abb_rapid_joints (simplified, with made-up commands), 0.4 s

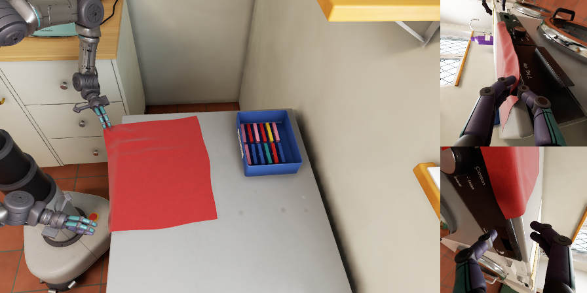R joints 60 15 63 82 -30 49 -62, 398 26 6, 81 45 -38, 33 18 93, 40, tips 0 -26 96, 8 25 97, -8 25 97. L joints 148 106 -54 106 -107 61 -28, 166 268 7, 91 -33 -26, -24 9 -97, 0, tips 0 4 97, 8 -2 98, -8 -3 99. Torso joints 406. Camera 786 -18 776, -32 48 -81, 78 62 6
T_ROB_R: MoveAbsJ [59.9,14.6,62.6,81.8,-29.8,49.3,-61.8], v10, fine, tool0;
T_ROB_R: g_MoveTo 39.9;
T_ROB_R: Set_thumb [0.0,-26.0,95.9];
T_ROB_R: Set_index [7.6,25.2,96.9];
T_ROB_R: Set_middle [-7.6,25.2,96.9];
T_ROB_L: MoveAbsJ [148.0,105.9,-54.5,106.2,-107.4,60.7,-28.4], v10, fine, tool0;
T_ROB_L: g_MoveTo 0.0;
T_ROB_L: Set_thumb [0.0,3.9,97.3];
T_ROB_L: Set_index [7.6,-2.3,98.1];
T_ROB_L: Set_middle [-7.6,-2.5,98.6];
Set_torso [405.8];

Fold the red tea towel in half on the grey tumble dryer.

T_ROB_R: MoveAbsJ [52.8,13.4,62.0,74.2,-46.6,52.5,-51.0], v80, fine, tool0;
T_ROB_R: g_MoveTo 40.4;
T_ROB_R: Set_thumb [0.0,-26.9,96.6];
T_ROB_R: Set_index [7.6,25.4,96.9];
T_ROB_R: Set_middle [-7.6,25.4,96.9];
T_ROB_L: MoveAbsJ [148.0,106.0,-54.5,106.2,-107.5,60.7,-28.4], v10, fine, tool0;
T_ROB_L: Set_thumb [0.0,-16.2,84.7];
T_ROB_L: Set_index [7.6,14.0,88.3];
T_ROB_L: Set_middle [-7.6,15.4,88.8];
